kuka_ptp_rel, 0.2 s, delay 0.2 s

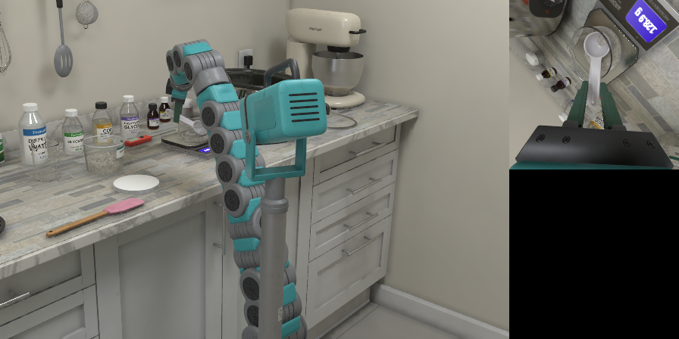R joints 6 8 2 4 -19 36 -55, 595 -194 1009, 48 -33 -81, -43 72 -55, 22. Torso joints 215. Camera -828 1163 1528, 60 -73 -33, -77 -64 2

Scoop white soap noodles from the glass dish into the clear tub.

PTP_REL {A1 -0.13, A2 -0.42, A3 -0.14, A4 0.57, A5 0.13, A6 -0.28, A7 -7.04}
GRIP(0.1)
